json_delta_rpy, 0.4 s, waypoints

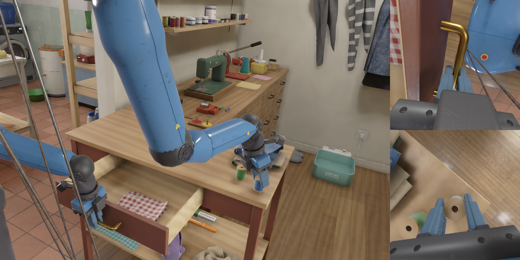R 564 -390 866, 28 -24 -93, -64 -77 0, 35. L 230 39 735, 17 0 -99, -99 -1 -17, 12. Base. Camera -302 -546 1419, 82 40 -42, 46 -88 7

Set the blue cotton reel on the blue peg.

{"right": {"position": {"x": 0.8, "y": 1.4, "z": 60.8}, "rotation": {"roll": 0.0, "pitch": 0.1, "yaw": 0.0}, "grip": 0.31}, "left": {"position": {"x": 89.3, "y": -0.4, "z": 0.0}, "rotation": {"roll": -0.1, "pitch": -10.9, "yaw": -0.5}, "grip": 0.10}, "base": {"forward": -0.1, "left": 0.0, "turn_left": 0.0}}
